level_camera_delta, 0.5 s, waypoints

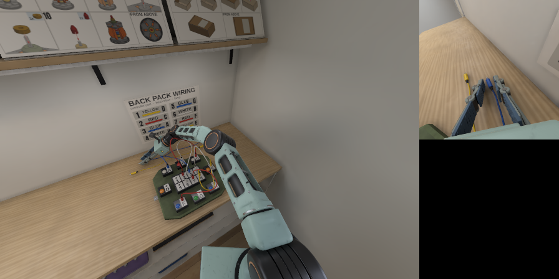R -398 659 546, -78 59 -22, -27 0 96, 26. Head 2 42. Camera 683, 0 67 74, 100 0 0

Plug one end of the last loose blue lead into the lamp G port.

R500502500500501500474 E500499
